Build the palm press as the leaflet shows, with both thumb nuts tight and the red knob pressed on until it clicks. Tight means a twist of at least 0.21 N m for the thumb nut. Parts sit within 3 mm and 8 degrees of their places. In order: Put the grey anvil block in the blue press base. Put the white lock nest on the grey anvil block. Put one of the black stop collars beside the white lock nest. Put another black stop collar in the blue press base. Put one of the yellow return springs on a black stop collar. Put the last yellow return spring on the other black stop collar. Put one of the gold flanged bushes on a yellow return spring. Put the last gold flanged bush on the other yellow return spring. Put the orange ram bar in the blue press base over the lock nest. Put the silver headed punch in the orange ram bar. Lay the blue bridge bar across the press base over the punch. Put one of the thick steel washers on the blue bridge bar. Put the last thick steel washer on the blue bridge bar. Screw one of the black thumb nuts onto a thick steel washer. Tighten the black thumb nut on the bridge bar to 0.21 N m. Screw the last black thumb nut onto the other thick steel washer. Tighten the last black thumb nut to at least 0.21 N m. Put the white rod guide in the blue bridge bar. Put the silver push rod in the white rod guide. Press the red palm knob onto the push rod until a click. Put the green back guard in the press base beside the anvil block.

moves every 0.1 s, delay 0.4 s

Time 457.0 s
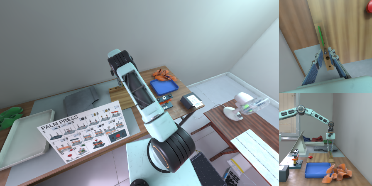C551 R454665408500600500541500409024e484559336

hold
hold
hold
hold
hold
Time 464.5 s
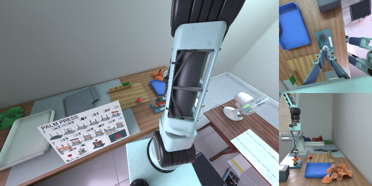C551 R554639359500600500541500409011e529508303

R500505500
R500505500
R500505500
R500505500
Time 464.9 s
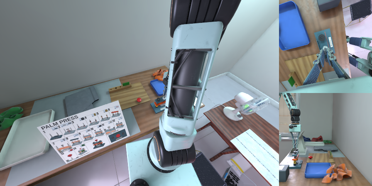C551 R554642359500600500541500409011e529509305

R500506500
R500506500
R500504500
R500503500
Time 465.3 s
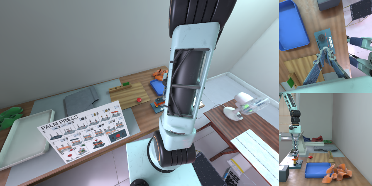C551 R554644359500600500541500409011e529509306

R500502500
hold
R500500500
hold
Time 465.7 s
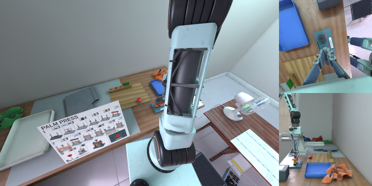C551 R554646359500600500541500409011e529510308

hold
hold
hold
hold
R500500500500500500517
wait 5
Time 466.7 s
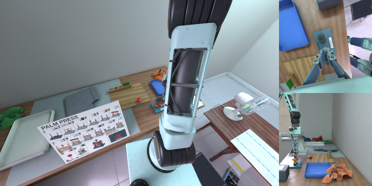C551 R554647359500600500541500409013e529510308

R500496500
R499492501500500500504
R498484501
R494479501500500500510
R482481505
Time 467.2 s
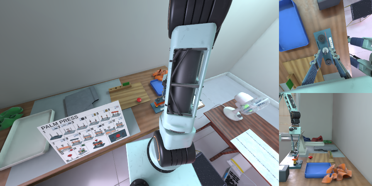C551 R554647359500600500541500409028e529510308

R468490508500500500507
R461501510
R458508510500500500507
R458511510
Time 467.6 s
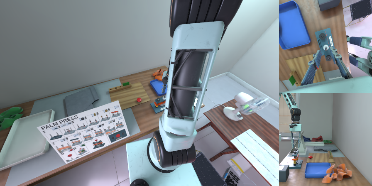C551 R552640360500600500541500409037e528508303

R458510509500500500506
R458511509
R459513509500500501506
R460517509
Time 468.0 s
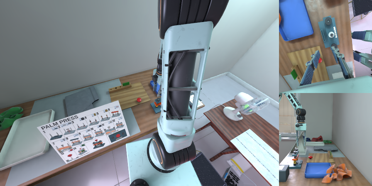C551 R537639363500600500541500409049e523508303

R463521509
R469528507
R477532505
R486531503
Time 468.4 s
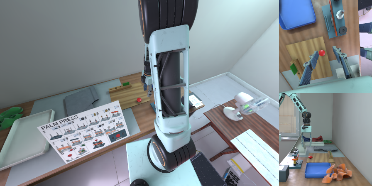C551 R518644367500600500541500409060e515512308

R491527502501500500504
R495523501
R497519500
R499514499
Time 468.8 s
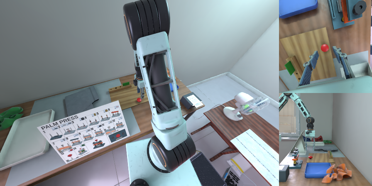C551 R504658370500600499541499409061e507519315

R500510500
R501507500
R501503501
R501501500500500500503
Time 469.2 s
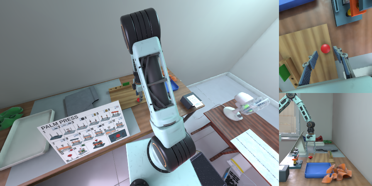C551 R502667370500600500541500409065e503525321

R500500500500500500503
R500500500500500500496
hold
hold
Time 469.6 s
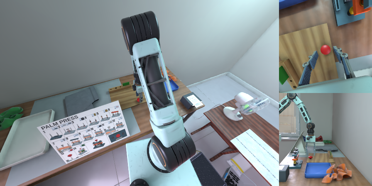C551 R502670371500600500541500409065e503526323

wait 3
R500506500500500500503
R500512500500500500496
R500515499
R500514499500500501494
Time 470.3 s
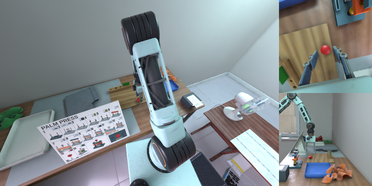C551 R502670371500600500541500409062e503526323

R500510499500500501504
R500506500500500500500
hold
hold
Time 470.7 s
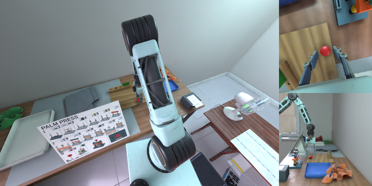C551 R502674370500600500541500409062e503529326

hold
R500500500500500500460
R500500500500500500460
R500500500500500500460
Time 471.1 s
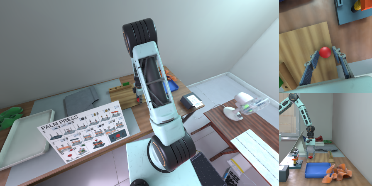C551 R502677370500600500541500409056e503531328

R500500500500500500490
R500500500500500500490
R500500500500500500490
hold
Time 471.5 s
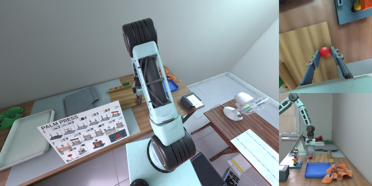C551 R502677370500600500541500409045e503531328

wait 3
R500496500
R500490500
R500482500
R500473500
R501463499
R502456498
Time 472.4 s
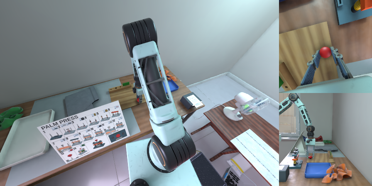C551 R502676370500600500541500409042e503530327

R507453498
R513454497
R522459495
R531466493
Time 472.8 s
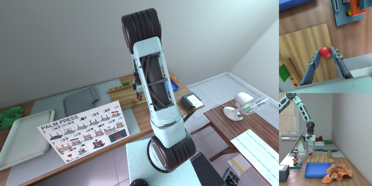C551 R502665370500600500541500409042e504523320

R539474491
R544483489
R545490489
R546492489
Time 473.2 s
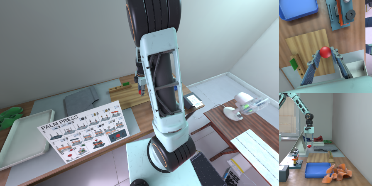C551 R508645369500600500541501409042e510513308

R544493490
R542494491
R537494493
R532495493
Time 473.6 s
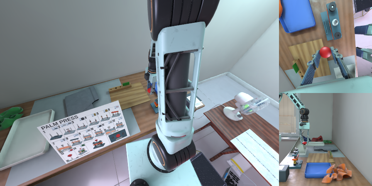C551 R526637365499600500541500409042e519508301

R525501494
R518508496
R510511498
R505511500
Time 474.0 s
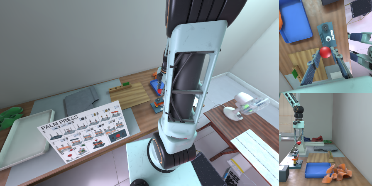C551 R544634361499600500541500409042e526506299

R501507501
R500504501
hold
hold
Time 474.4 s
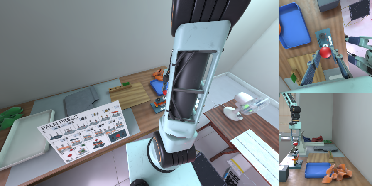C551 R552635359499600500541500409042e528507301

hold
R500500500
R500501500
R500502500
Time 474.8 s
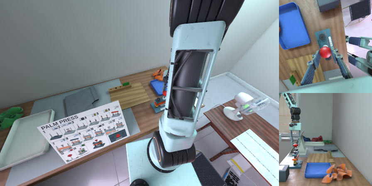C551 R553638359500600500541500409042e528508302

R500502500
R500502500
R500502500
R500502500
R500502500
R500502500
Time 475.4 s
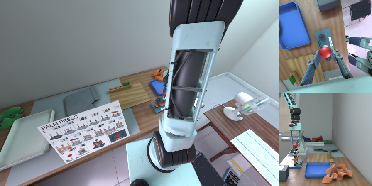C551 R553639359500600500541500409042e528508303

R500502500
hold
R500501500
R500502500
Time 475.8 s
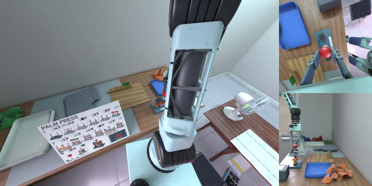C551 R553640359500600500541500409042e528508303

R500502500
R500502500
R500502500
hold
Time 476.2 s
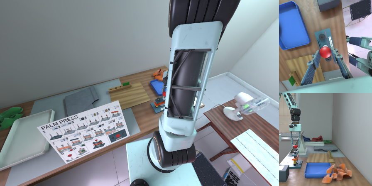C551 R553640359500600500541500409042e528508304

R500502500
R500500500
hold
hold
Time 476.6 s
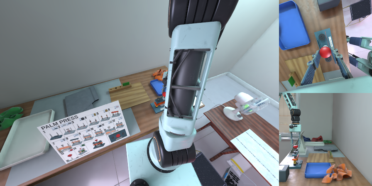C551 R553641359500600500541500409042e528509305

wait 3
R501500500
R501501500
hold
R500502500
hold
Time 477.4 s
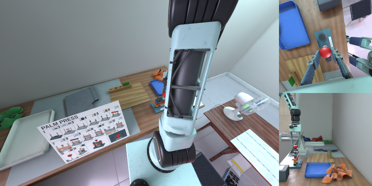C551 R553641359500600500541500409042e528509305

R500503500
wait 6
R500502500
R500500500
R500499500
R500498500
R500497500
R500497500
hold
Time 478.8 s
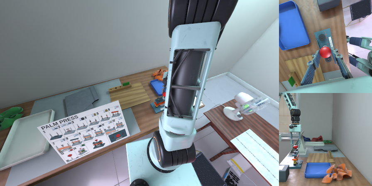C551 R553642359500600500541500409042e528509305

R500499500
hold
hold
hold
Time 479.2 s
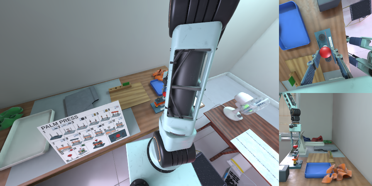C551 R553641359500600500541500409042e528508304

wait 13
R500501500
R500502500
R500503500
hold
R500501500
hold
hold
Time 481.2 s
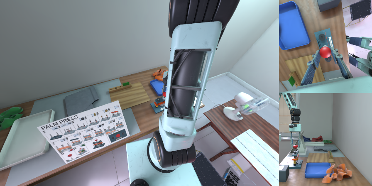C551 R553641359500600500541500409042e528508304

R500500500500500500518
hold
hold
hold
hold
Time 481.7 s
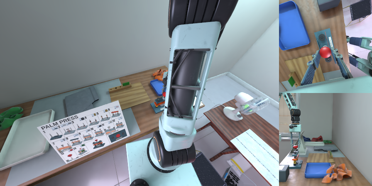C551 R553642359500600500541500409042e528509305

hold
R499497499
R499493499
R500487500
R499482502
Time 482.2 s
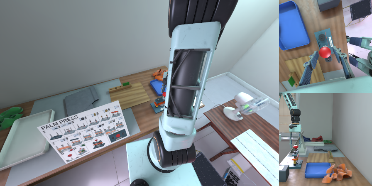C551 R553642359500600500541500409060e528509305

R492478507
R483478512500500500505
R476487516
R471498518
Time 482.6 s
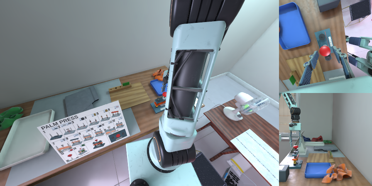C551 R553637359500600500541500409060e528508302

R470503519500503500500
R470504520500506500500
R470504520500509500500
R471505520500511501504
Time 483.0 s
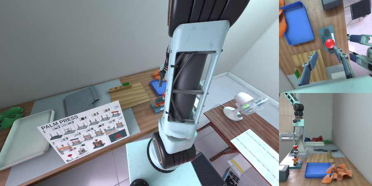C551 R545630365500600500541500409065e526506299

R471505519501513501500
R470505520501514500506
R470504519500515500500
R471504519500516500500
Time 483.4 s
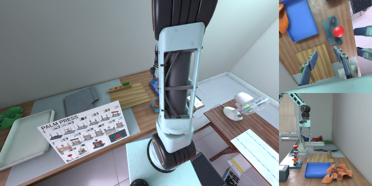C551 R532632373500600499531499405065e520509305

R471504519501517501500
R470504519501517501505
R470504519501518500500
R470504520500518500500
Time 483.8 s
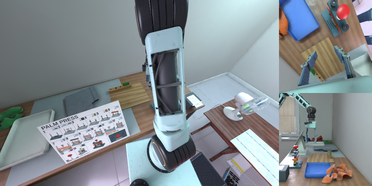C551 R518634381500600499509499400072e513514311

R471504519500518500500
R472504520501519500504
R471504519501519500500
R471504519500519500503
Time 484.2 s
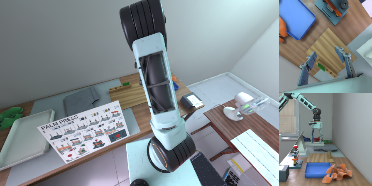C551 R506636389500600500486500401077e505520316

R470504520501519501500
R471505520501518501500
R471507520501518500500
R471511519500517500500
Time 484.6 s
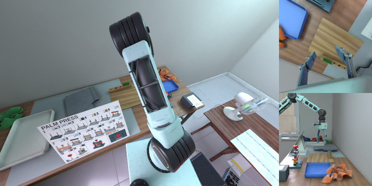C551 R491637398500600500455500411083e497527321

R472515517500516500500
R477518515501516501505
R482522513501516501500
R487525510501515500500
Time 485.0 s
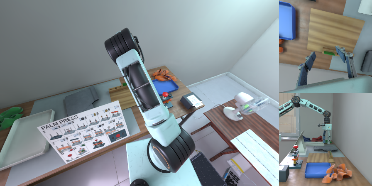C551 R477640407500600500432500427084e490538326

R492526507501513500497
R494523504501512501500
R497519502500510501500
R498516500500507500500
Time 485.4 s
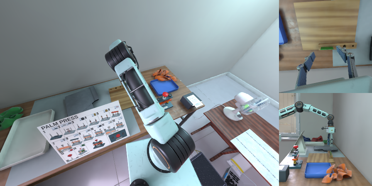C551 R468649414500600500416500445089e485550332

R499512500
R500508500
R500505500
R500503500
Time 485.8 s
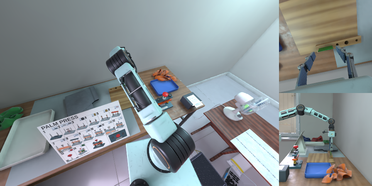C551 R465658416500600500408500460086e483558335

hold
hold
hold
R500507500500500500497
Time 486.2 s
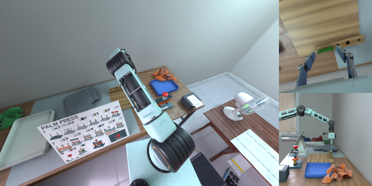C551 R465662416500600500408500462086e482560335

R500513500500500500494
R500512501
R500506501
hold
hold
